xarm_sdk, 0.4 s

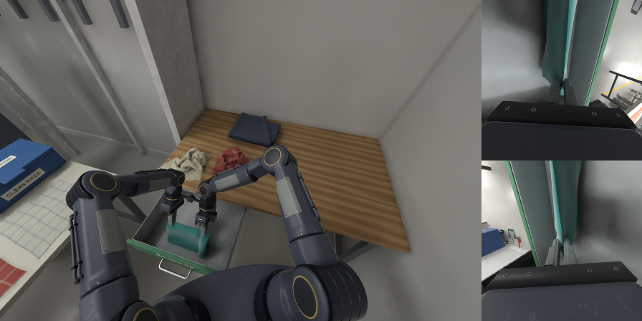R 378 81 789, -45 26 -85, 74 -43 -52, 8. L 459 221 788, -46 26 -85, -74 42 52, 8. Base. Head -12 48. Camera 52 -16 1602, 65 -14 -74, -21 -98 0
right.set_servo_cartesian([378.1, 80.9, 789.5, -148.5, 0.0, 59.9])
right.set_gripper_position(60)
left.set_servo_cartesian([458.9, 221.2, 788.3, 148.4, -0.2, -119.8])
left.set_gripper_position(59)
base.move(0.0, 0.0, 0.0)
head.move(-12.0, 48.0)

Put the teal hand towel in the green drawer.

right.set_servo_cartesian([400.2, 67.2, 776.4, -151.3, -0.1, 60.3])
right.set_gripper_position(41)
left.set_servo_cartesian([481.2, 209.2, 775.2, 151.3, 0.1, -120.1])
left.set_gripper_position(37)
base.move(0.0, -0.1, 0.0)
head.move(-12.1, 48.1)
